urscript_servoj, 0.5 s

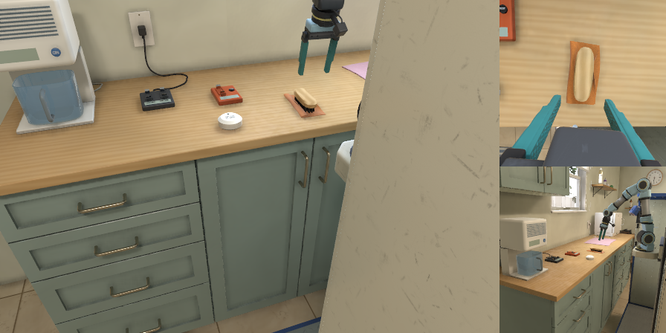R joints 61 2 -34 131 3 35 -3, 129 -519 1033, -1 -21 -98, -100 9 0, 67. Torso joints 666. Camera 603 342 1375, -25 -78 -57, -95 32 -1
servoj([1.0726, 0.0413, -0.5930, 2.2907, 0.0505, 0.6085, -0.0437])
rq_move(42)
set_torso([0.666])

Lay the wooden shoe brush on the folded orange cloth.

servoj([1.0541, -0.0227, -0.5878, 2.2987, -0.0248, 0.6532, 0.0322])
